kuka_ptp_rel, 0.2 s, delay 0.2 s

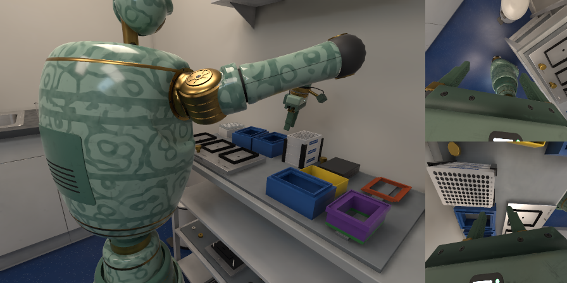R joints 130 56 -125 93 140 -88 148, 518 -331 172, 4 17 -98, -100 6 -3, 45. L joints 134 75 -110 123 147 -121 105, 380 345 218, 0 0 -100, 29 -96 0, 110. Torso joints 307. Base. Camera -361 -533 400, 80 50 -33, 53 -85 1

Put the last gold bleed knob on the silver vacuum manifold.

R: PTP_REL {A1 -3.07, A2 -0.43, A3 2.04, A4 -10.78, A5 3.00, A6 -3.29, A7 -2.95}
L: PTP_REL {A1 0.26, A2 0.02, A3 0.03, A4 0.00, A5 0.30, A6 -0.25, A7 0.15}
SET_torso({t1 -1.2})
